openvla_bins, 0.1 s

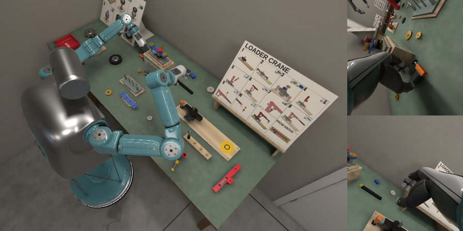R 33 -172 1045, 18 26 95, 71 -70 6, 34, tips 15 22 124, 24 71 125, 6 71 125. L -190 -432 1443, 23 35 91, -60 -68 41, 34, tips 15 -22 124, 24 -71 125, 7 -72 125. Base. Camera 1043, 0 -52 -85

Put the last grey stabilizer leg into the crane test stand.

127 128 128 130 128 128 91 128 128 128 128 128 128 128 128 128 129 129 132 128 128 128 91 128 128 128 128 128 128 128 128 128 128 128 128
